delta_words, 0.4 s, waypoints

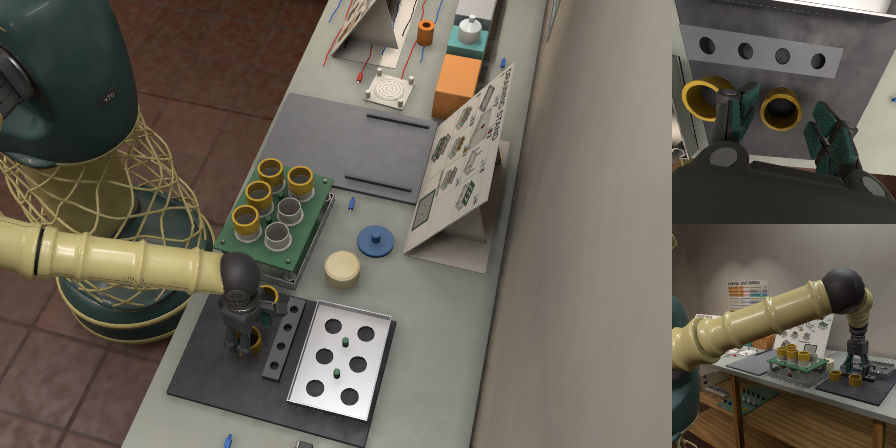R -184 1281 632, 0 100 0, -43 0 -90, 70. Camera 1354, -1 82 58, 100 1 0

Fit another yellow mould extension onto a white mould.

R down 26 away 1
